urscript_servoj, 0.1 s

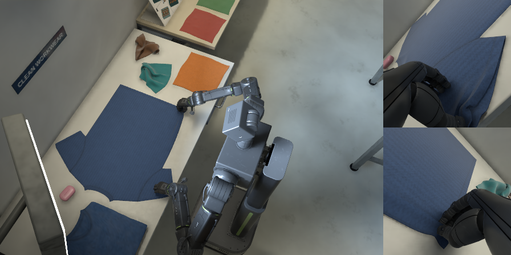R joints 15 60 -42 103 28 -46 46, 480 -327 813, 0 0 -100, 100 0 0, 0, tips 14 35 102, 18 48 105, 6 48 104, -10 42 102, -23 44 92. L joints 4 53 -50 128 2 -65 62, 363 179 815, 0 0 -100, -99 10 0, 50, tips 13 -8 105, 17 -70 106, 3 -71 105, -11 -71 102, -23 -73 92. Torso joints 779. Base. Camera 32 719 2641, 17 -46 -87, -92 -39 3
servoj([0.2596, 1.0483, -0.7336, 1.7923, 0.4950, -0.8019, 0.8054]) # right
rq_move(255) # right
set_thumb([0.014, 0.035, 0.102]) # right
set_index([0.018, 0.048, 0.105]) # right
set_middle([0.006, 0.048, 0.104]) # right
set_ring([-0.010, 0.042, 0.102]) # right
set_little([-0.023, 0.044, 0.092]) # right
servoj([0.0742, 0.9176, -0.8761, 2.2304, 0.0384, -1.1423, 1.0752]) # left
rq_move(98) # left
set_thumb([0.013, -0.008, 0.105]) # left
set_index([0.017, -0.070, 0.106]) # left
set_middle([0.003, -0.071, 0.105]) # left
set_ring([-0.011, -0.071, 0.102]) # left
set_little([-0.023, -0.073, 0.092]) # left
set_torso([0.779])
set_base([0.000, 0.000, 0.0000])

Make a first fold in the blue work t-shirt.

servoj([0.2599, 1.0466, -0.7348, 1.7897, 0.4952, -0.8012, 0.8040]) # right
set_thumb([0.019, 0.072, 0.075]) # right
set_index([0.016, 0.024, 0.092]) # right
set_middle([0.004, 0.035, 0.098]) # right
servoj([0.0701, 0.9159, -0.8776, 2.2207, 0.0331, -1.1323, 1.0768]) # left
rq_move(97) # left
set_thumb([0.012, -0.008, 0.105]) # left
set_middle([0.003, -0.071, 0.106]) # left
set_ring([-0.010, -0.071, 0.102]) # left
